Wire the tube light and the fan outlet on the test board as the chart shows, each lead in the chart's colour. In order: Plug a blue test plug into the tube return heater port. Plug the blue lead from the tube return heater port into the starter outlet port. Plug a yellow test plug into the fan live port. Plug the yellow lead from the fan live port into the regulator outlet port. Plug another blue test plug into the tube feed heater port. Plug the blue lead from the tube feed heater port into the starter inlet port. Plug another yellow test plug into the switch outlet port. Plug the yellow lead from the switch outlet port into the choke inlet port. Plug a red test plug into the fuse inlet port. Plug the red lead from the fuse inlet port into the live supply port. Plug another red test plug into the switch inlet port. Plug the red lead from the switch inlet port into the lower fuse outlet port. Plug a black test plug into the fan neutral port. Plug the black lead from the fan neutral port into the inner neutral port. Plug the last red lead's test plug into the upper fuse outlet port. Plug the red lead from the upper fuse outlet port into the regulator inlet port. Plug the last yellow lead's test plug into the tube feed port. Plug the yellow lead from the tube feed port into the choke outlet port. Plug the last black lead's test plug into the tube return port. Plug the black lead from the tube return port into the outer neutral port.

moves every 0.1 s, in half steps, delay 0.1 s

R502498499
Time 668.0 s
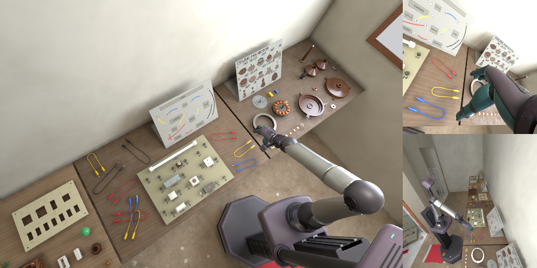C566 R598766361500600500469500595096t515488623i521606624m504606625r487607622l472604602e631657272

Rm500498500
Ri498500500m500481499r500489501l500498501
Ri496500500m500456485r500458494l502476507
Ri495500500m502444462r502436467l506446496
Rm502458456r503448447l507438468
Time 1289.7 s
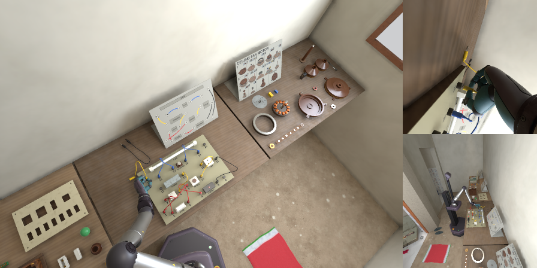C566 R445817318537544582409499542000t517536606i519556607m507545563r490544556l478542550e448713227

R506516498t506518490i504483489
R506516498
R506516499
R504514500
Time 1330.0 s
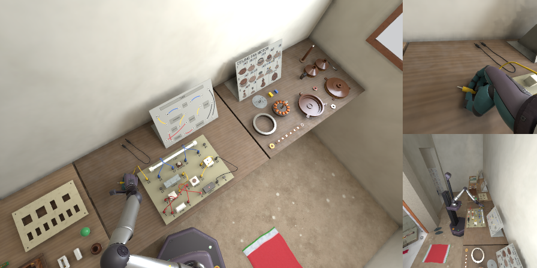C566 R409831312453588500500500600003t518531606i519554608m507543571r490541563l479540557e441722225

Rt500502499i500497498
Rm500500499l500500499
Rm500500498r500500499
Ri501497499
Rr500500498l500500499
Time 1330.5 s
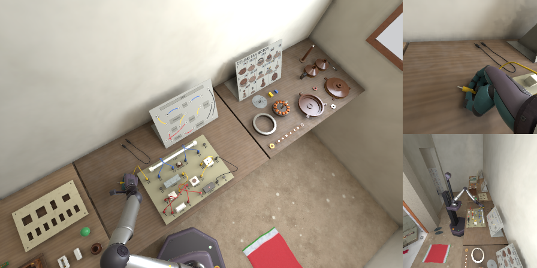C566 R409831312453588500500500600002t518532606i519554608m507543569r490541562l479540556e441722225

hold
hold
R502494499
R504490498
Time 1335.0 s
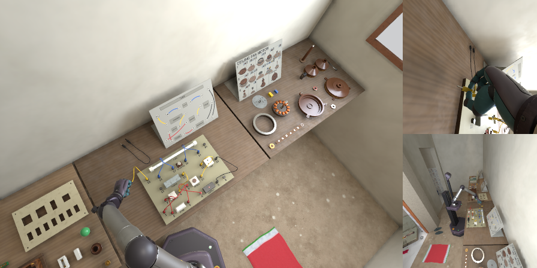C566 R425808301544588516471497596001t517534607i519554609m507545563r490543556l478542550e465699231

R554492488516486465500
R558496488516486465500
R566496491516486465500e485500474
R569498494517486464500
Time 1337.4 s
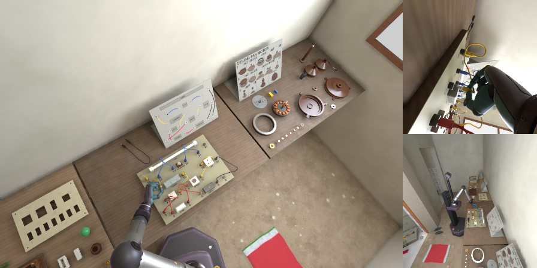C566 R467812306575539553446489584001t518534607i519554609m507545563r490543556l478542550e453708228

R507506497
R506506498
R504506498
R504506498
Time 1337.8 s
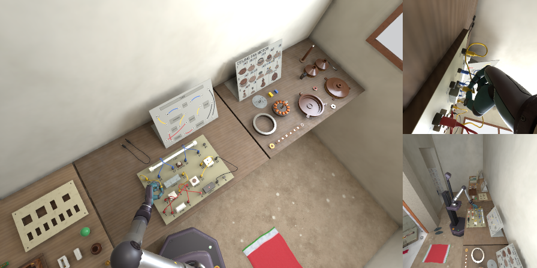C566 R468813305575539553446489584001t518534607i519554609m507545563r490543556l478542550e452709228

R502508499
R502508499
R502508499
R501508497t501508496i502490494
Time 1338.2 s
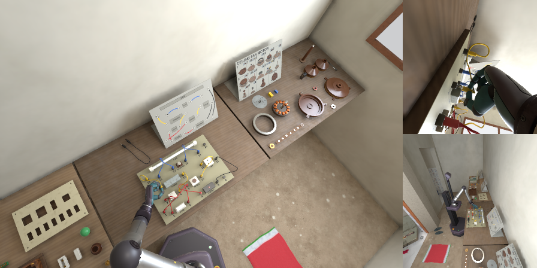C566 R468814305575539553446489584000t517534607i519554609m507545563r490543556l478542550e451710228

R502498499t501509495i502489493
Rt502510495i503488493
hold
hold
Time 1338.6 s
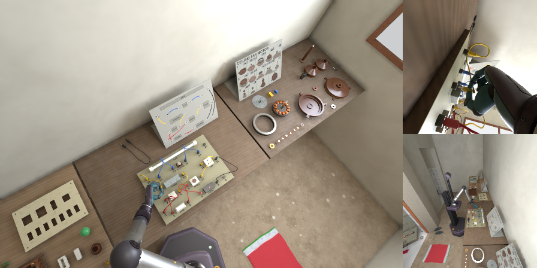C566 R468814306575539553446489584000t517534607i519554609m507545563r490543556l478542550e452710228

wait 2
R501498497t501507496i502491494
R500496496
R499496494
R499498494
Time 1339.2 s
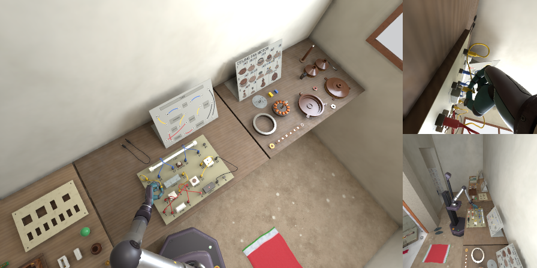C566 R468814305575539553446489584000t517534607i519554609m507545563r490543556l478542550e452710228

hold
hold
hold
R502498499
hold
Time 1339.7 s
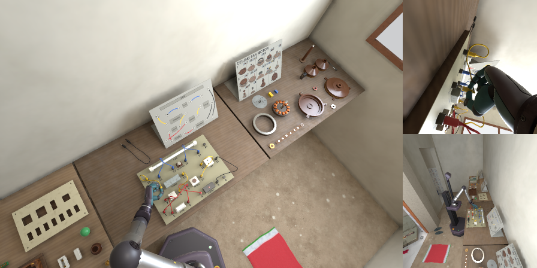C566 R467814305575539553446489584000t517534607i519554609m507545563r490543556l478542550e452710228

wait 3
R502500499
R502502499
R503504501
R504506500
R504506498
R504506498
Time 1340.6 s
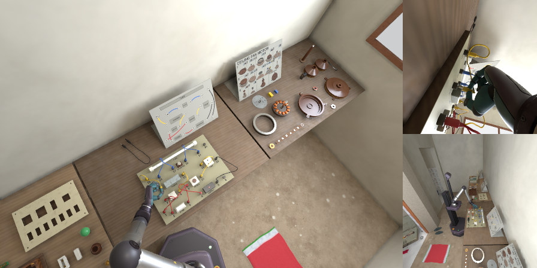C566 R467815305575539553446489584000t517534607i519554609m507545563r490543556l478542550e451710228

R502506499
R502508499t501508496i502490494
Rt501509495i502489493
R502498499t502511494i502487492
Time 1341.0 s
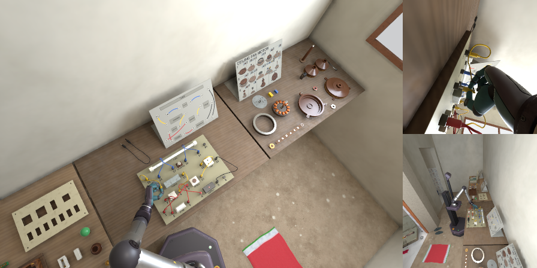C566 R467815305575539553446489584000t516534607i519554609m507545563r490543556l478542550e451711229

Ri502487492
hold
hold
hold
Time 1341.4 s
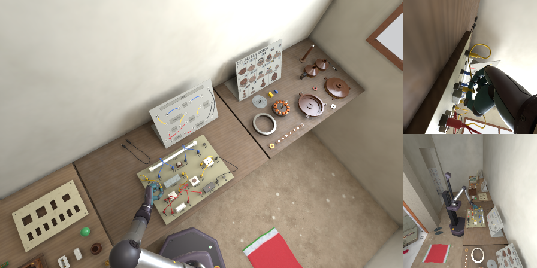C566 R467815305575539553446489584000t517534607i519554609m507545563r490543556l478542550e451711228

hold
Rt501509495i502489493
hold
Rt501510495
R502500499
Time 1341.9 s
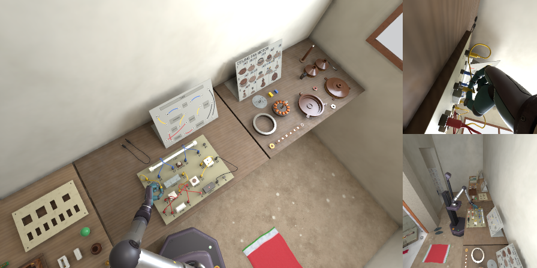C566 R467815305575539553446489584000t517534607i520554609m507545563r490543556l478542550e451711228

R502502499
R502504499
R501506497t502511494i501488492
R503508497t502513493i501486491
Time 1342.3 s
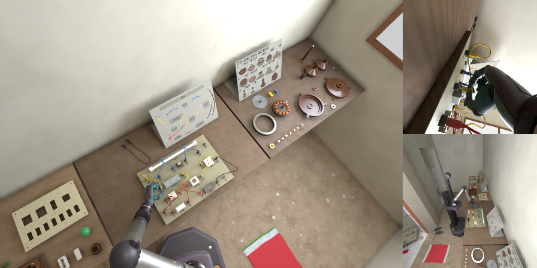C566 R467815305575539553446489584000t517534607i520554609m507545563r490543556l478542550e451711229

R503510497t503515492i502484489
R504510498t503516491i504483488
R504510498t504518489i504481486
R504508498t504520488i505480485
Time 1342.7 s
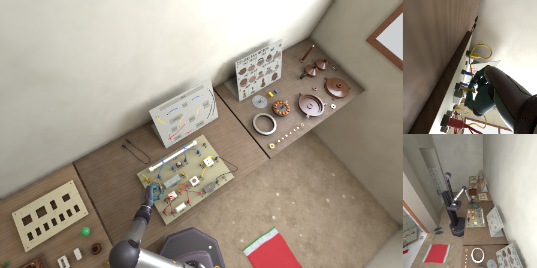C566 R467816305575539553446489584000t516534607i519554609m507545563r490543556l478542550e450712229

R504508498
R502510499
hold
R504510500
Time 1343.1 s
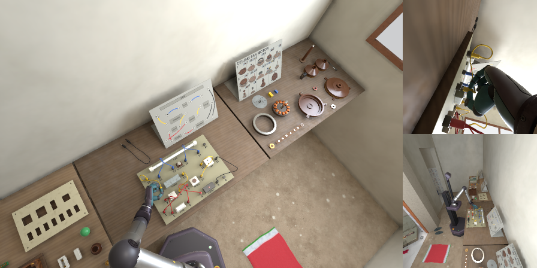C566 R467817305575539553446489584000t515535606i519554609m507545563r490543556l478542550e450712229

R504512500
R504512500
R504512500
R504514500
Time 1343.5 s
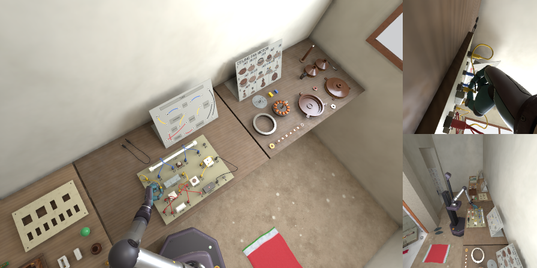C566 R467817305575539553446489584000t515535606i519554609m507545563r490543556l478542550e449713229

hold
R503498501
R504496500
hold
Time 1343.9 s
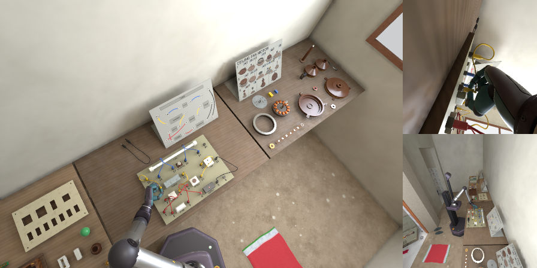C566 R467818305575540553446489584000t515534607i519553609m507545563r490543556l478542550e449713229

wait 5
R504500498
R504502498
R504504498
R502506499
hold
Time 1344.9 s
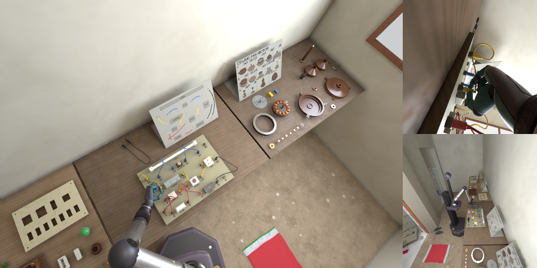C566 R467818305575539553446489584000t515534607i519553609m507545563r490543556l478542550e449713229

R504508500
R504510500
R504512500
R504512500
R504512500
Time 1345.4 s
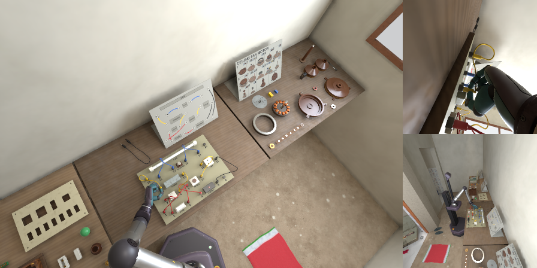C566 R467819305575539553446489584000t515535607i519553609m507545563r490543556l478542550e449714230

hold
R504512500
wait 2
R503500501500500500500
hold
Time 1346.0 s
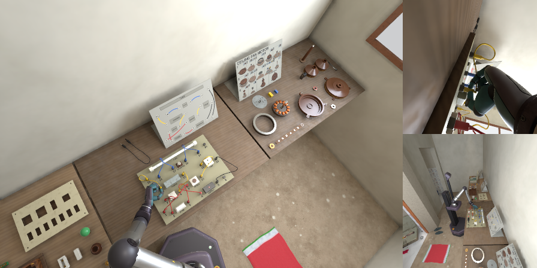C566 R467819305575539553446489584000t514535606i519554609m507545563r490543556l478542550e449714230

hold
hold
hold
hold
R502498499
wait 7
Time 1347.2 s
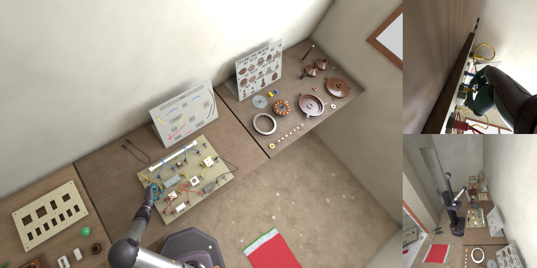C566 R467818305575539553446489584000t515534607i519553609m507545563r490543556l478542551e449714230

Ri505480485r499500500l500500501
Rt504513492i503488490m500500502r500499502
Rt502502497i500502496m500499504r500498507l501498505
R503500501t502495501i499511499m499499510r500498506l501496506
Rt502493501i499512499m500499506l501498507
Rt502492502i499511500r500500502l500499504
R502500499t501497500i499506500m500500502r500500502l500500503
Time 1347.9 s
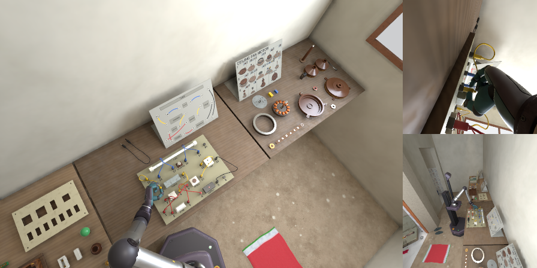C566 R467819305575539553446489584009t517529607i518564607m506544571r490541562l479539558e449714230

Rt500500499m500500504r500500502
Rr500500502
R502496499i500500501r500500502
R502494499t500501500
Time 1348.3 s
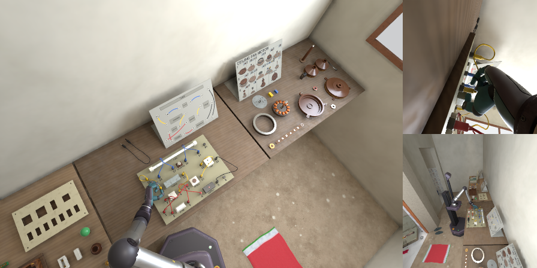C566 R467819305575539553446489584013t518528606i517568607m507543574r490541565l478539560e449714230

R498490496i500499501
R495486493
R487480486i500498500
R479472481
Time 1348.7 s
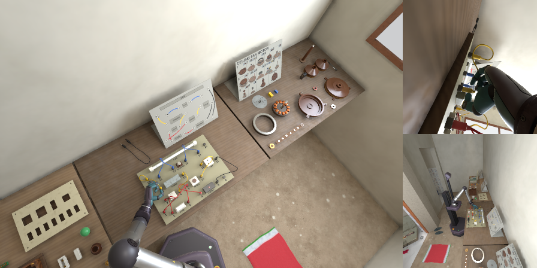C566 R466817304575539553446489584011t518529606i517567608m507544574r490541566l479539560e450712229

R472460475
R467448473
R467444473
R472446475
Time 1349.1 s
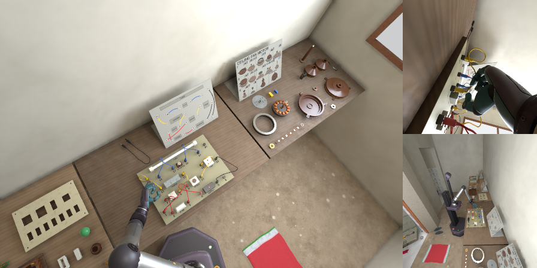C566 R461811301575539553446489584010t518529606i517565608m507544574r490541566l479539560e453706224

R482464484
R492480491
hold
hold
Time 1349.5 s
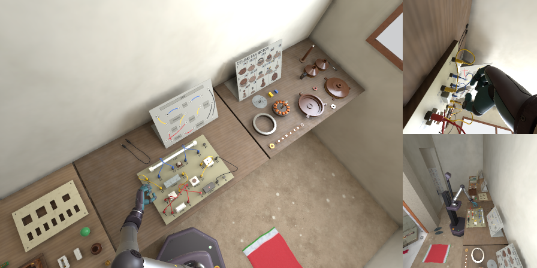C566 R458805298575539553446489584010t518529606i517565608m507544574r490541566l479539560e456703221

hold
R486490497496502506500
R469478498491506510500
R442462497486510519500
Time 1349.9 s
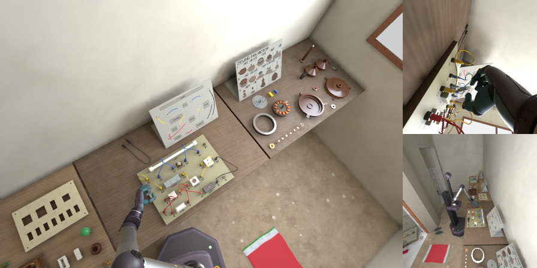C566 R455804298575542552448489585010t518529606i517565608m507544574r490541566l479539560e457702221

R425454497482514525500
R413450500480518528500
R411452501478520531500
R415456506481520532500
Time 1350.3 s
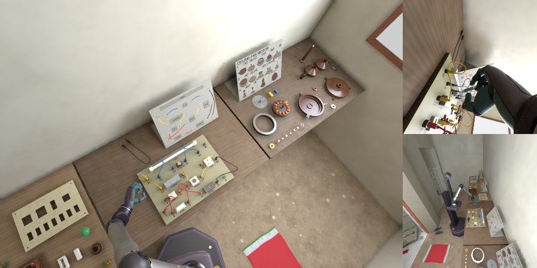C566 R442797297572557540457492590010t518529606i517565608m507544574r490541566l479539560e463697221

R424460511482520534500
R433468516484520533500
R442476523484520535500
R451486528486520534500
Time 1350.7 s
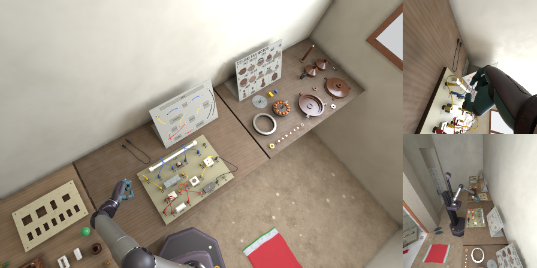C566 R429792299563573525470494595010t518529606i517565608m507544574r490541566l479539560e465697224

R458492533486522534500
R465496539489522535500
R467498545489522535500e496518532
R467500549492522536500
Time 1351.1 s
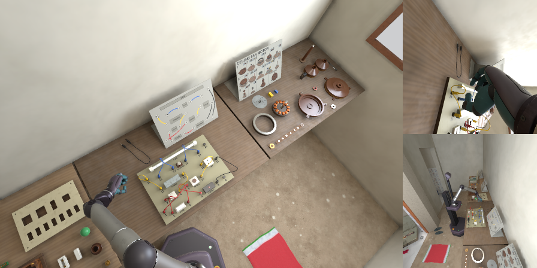C566 R422792305550586512483496598010t518529606i517565608m507544574r490541566l479539560e465699230

R466500552493524535500
R466504554495524535500
R467508555496524537500
R471512560496524537500
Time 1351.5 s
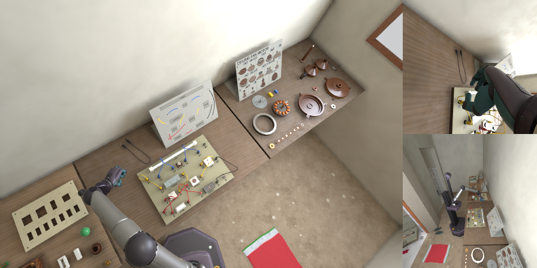C566 R415793314533594503497498600010t518529606i517565608m507544574r490541566l479539560e464703236

R471514565498526536500
R472514566500526535500
R473516568502526536500
R475516569504526535500e488540538
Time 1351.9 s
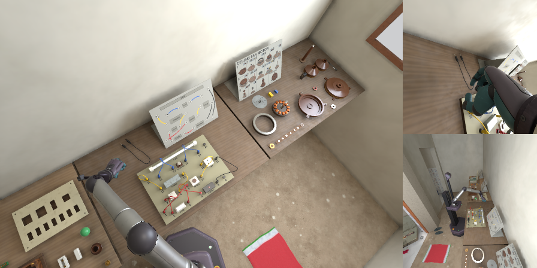C566 R409796325513599499512499599010t518529606i517565608m507544574r490541566l479539560e464709244

R478518570506526534500
R479520572508526534500
R484524574508528534500
R491532580510528533500
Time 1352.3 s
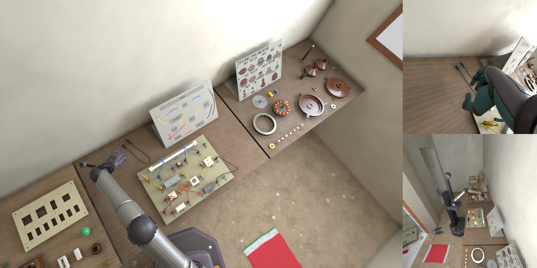C566 R404800337494600502527500596010t518529606i517565608m507544574r490541566l479539560e462716250

R500540587511530530500
R507550593512528528500
R514556594511528526500
R517564591513526525500
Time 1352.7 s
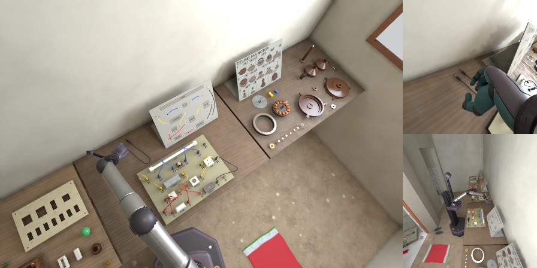C566 R404808352479597510543500590010t518529606i517565608m507544574r490541566l479539560e461727258

R514568583515526526500
R505568567515522526500
R495564550515518524500
R489550531512514519500
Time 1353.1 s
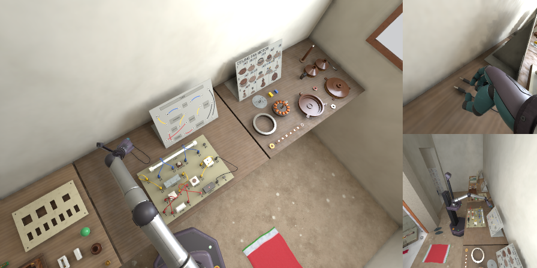C566 R404819365468592521555501584010t518529606i517565608m507544574r490541566l479539560e459740264

R487538516510510513500
R490520507
R496510502504502505500
hold
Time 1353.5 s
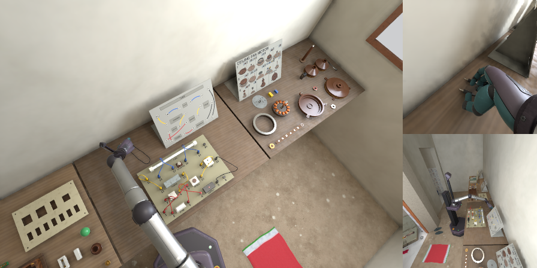C566 R402824368463589526558500581010t518529606i517565608m507544574r490541566l479539560e458746264

hold
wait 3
R504500498
R504504500
R504512500
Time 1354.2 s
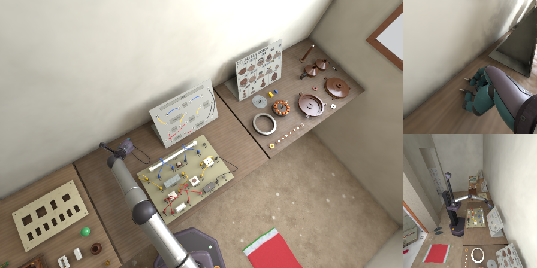C566 R402824368463589526558500581010t518529606i517565608m507544574r490541566l479539560e458746264

R503518501
R502520499
R501520497
R500518496
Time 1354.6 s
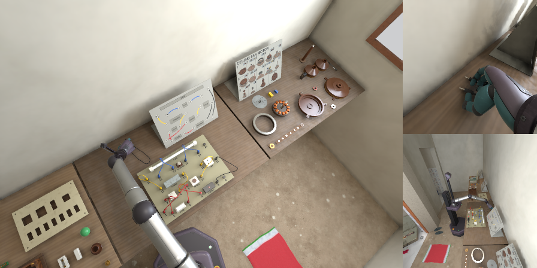C566 R402828368463589526558500581010t518529606i517565608m507544574r490541566l479539560e457749265

R500516496
R500510496
R501506497
hold
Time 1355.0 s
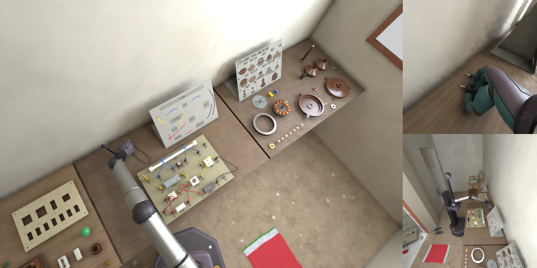C566 R402830367463589526558500581010t518529606i517565608m507544574r490541566l479539560e457750265

hold
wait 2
R504500498
hold
R504502498
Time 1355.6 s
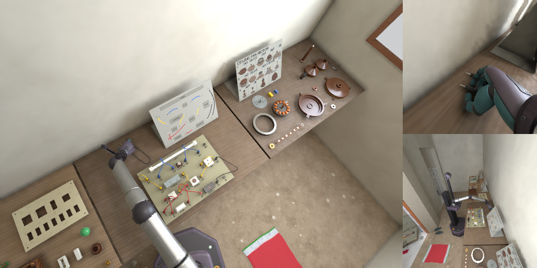C566 R402830368463589526558500581010t518529606i517565608m507544574r490541566l479539560e457751265

R504502498
R502502499
R502502499
hold
